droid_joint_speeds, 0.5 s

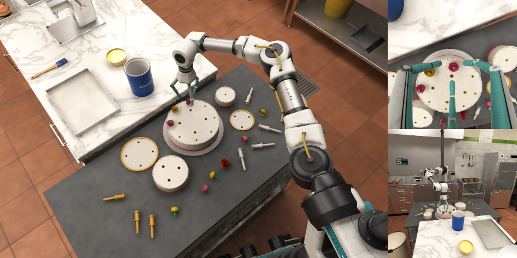R joints 72 105 -94 62 -75 73 -18, 221 -808 122, 0 1 -100, -89 47 0, 63, tips 0 -38 199, 33 19 199, -33 19 199. Torso joints 443. Base. Camera 398 22 1258, -12 -50 -86, -96 28 -3

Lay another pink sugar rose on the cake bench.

[0.02, -0.02, -0.09, -0.02, 0.03, -0.06, -0.01, 0.71, 0.000, 0.016, 0.000, -0.015, -0.007, 0.000, 0.013, -0.007, 0.000, -0.005, 0.000, 0.000, 0.000]
